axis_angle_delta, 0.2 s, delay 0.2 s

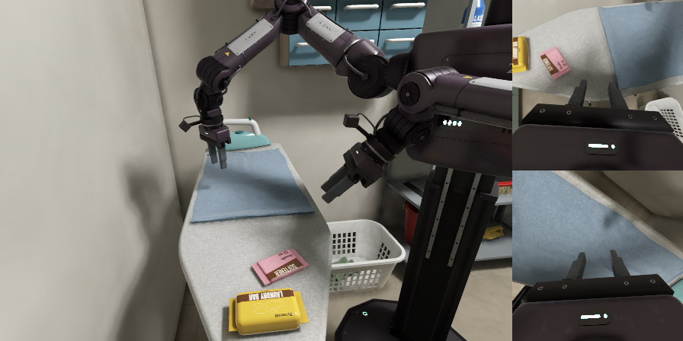R 266 -621 970, -9 -3 -100, -18 -98 5, 45. L 285 -232 988, 33 -59 -74, -87 -49 0, 40. Camera 783 -12 1269, -69 -60 -39, -64 77 -4

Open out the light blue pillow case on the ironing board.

right position: 7.8 4.1 -0.3; rotation: 0.03 -0.22 -0.97 15.9; gripper: 3.2
left position: -1.8 -3.4 -2.7; rotation: -0.49 -0.19 -0.85 9.2; gripper: 3.2
